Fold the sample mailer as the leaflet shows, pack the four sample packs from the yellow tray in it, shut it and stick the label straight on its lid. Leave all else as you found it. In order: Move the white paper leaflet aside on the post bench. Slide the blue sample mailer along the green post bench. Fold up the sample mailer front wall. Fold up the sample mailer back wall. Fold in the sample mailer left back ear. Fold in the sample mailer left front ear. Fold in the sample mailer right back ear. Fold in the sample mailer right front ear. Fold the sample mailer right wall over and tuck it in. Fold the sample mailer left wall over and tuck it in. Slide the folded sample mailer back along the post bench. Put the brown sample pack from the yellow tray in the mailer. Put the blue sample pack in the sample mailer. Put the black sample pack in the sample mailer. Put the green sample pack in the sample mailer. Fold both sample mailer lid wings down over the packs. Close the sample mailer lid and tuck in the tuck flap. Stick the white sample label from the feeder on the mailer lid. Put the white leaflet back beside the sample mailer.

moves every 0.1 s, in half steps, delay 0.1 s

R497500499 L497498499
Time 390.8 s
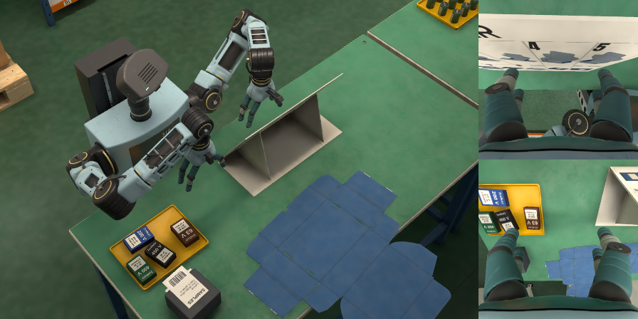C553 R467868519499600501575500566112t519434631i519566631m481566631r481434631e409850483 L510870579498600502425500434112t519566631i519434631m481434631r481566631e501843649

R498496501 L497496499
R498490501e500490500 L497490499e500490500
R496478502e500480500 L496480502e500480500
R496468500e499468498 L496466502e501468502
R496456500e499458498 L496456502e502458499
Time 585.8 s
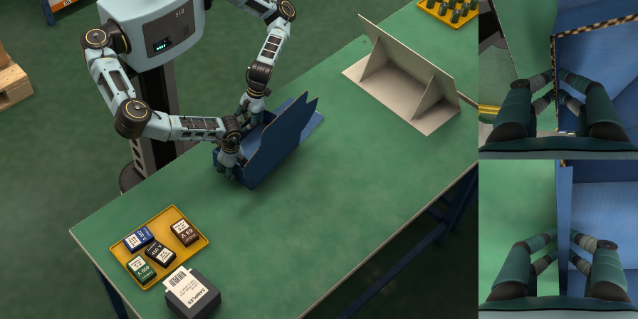C553 R487918555498600500566501575009t518492630i519518628m481518628r481492630e418834541 L499914601477594475575501434000t519505629i519493630m481493630r481505631e528864689

R500478506t501478500i500514502m500514502r500478500
R498478501t501477500i500509502m500509502r500477500
R499484498t500490501i500501501m500501501r500487500
Rt500499501m500497501r500497501
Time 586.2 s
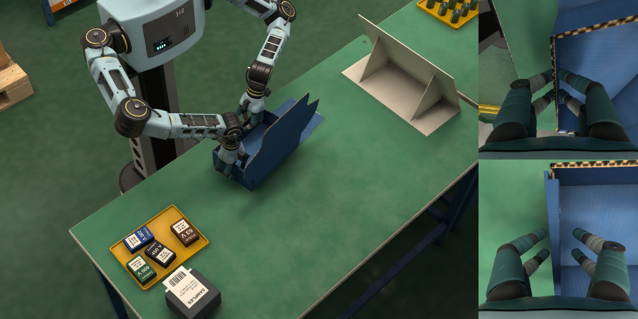C553 R488914556499600500566501575045t519469630i519530630m481531631r481471630e417833541 L499914601477594474575500434000t519505629i519493630m481493631r481505631e528864688

Rt500504501r500502501 Lt500479487
hold
Rr500502500
hold
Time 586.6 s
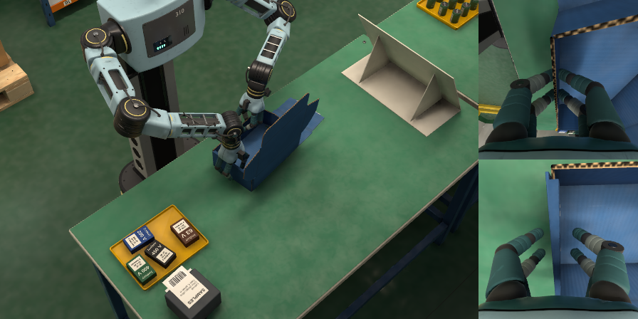C553 R488914556499600500566501575040t519472631i519528631m481528631r481472631e417833541 L499914601477594474575500434000t519505629i519493630m481493631r481505631e528864688

hold
hold
R496500498
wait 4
R496466501t500503499i500496500m500495499r500504499 L497504500t500489494i500520489m500520489r500479488
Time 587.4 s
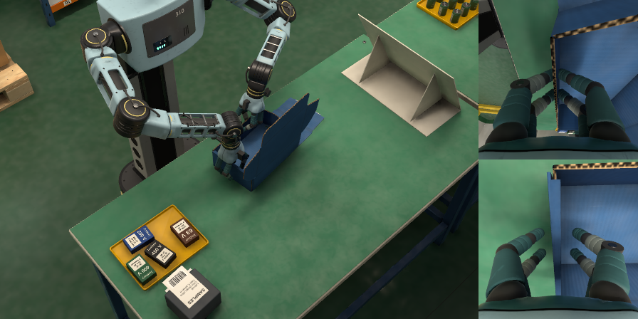C553 R488914556499600500566501575040t519472631i519528631m481528631r481472631e417833540 L499914601477594474575500434000t519505629i519493630m481493631r481505631e528864688

R494436502500496497500t500512497i500484496m500482495r500517496 L499502498t501500500i500499500m500501500r500501500
R492418506499486496500t500504499i500494499m500493499r500506499 Lt500502500i500498500m500498500r500502500
R489424512500474494500t500513496i500482494m500482494r500518494e480458486 Lt500504500i500496500m500496500r500504500
R489442518500466494500t500496502i500505502m500507502r500495502 L498498501t500510501i500492500m500492500r500511500e500502497
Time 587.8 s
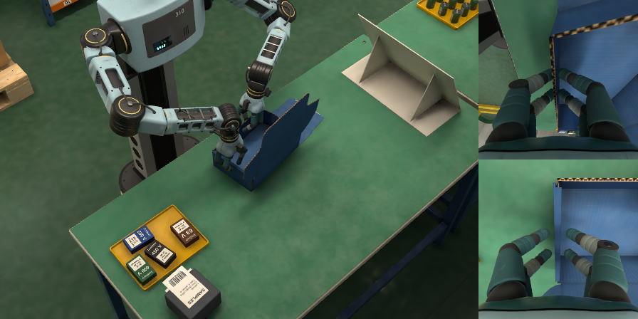C553 R487903557501600500560499580022t519480629i519518629m481516629r481482629e414827538 L499914601477594475575501433002t519508629i519490631m481490631r481508631e529864688

R488462520499464493500e482478492 L500488503t500512501i500491500m500491500r500513500
R491478521499464493500 L505468509t500508501i500493500m500493500r500509500
R491492521501464492500 L509452516i500497500m500497500r500504500
R491494521501462492500 L515438521
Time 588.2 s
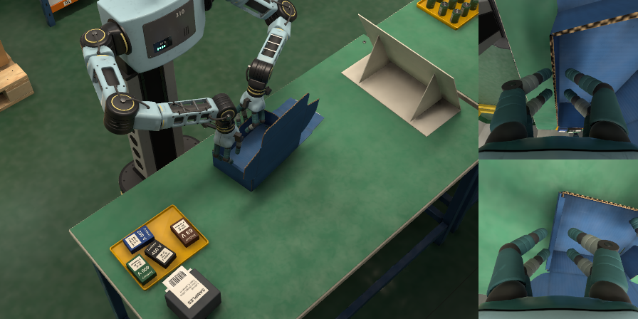C553 R485898560505600500542497591031t519476631i519523631m481523631r481477631e411824537 L500910602477594475575500433020t519518631i519482631m481482631r481518631e530863689

R493494519501462492500 L518432521501498502500
R493494519499462493500r500499500 L524442522502492509500
R493496519499464493500 L527454522503484519500
R493496519499464493500 L531470524505476527500
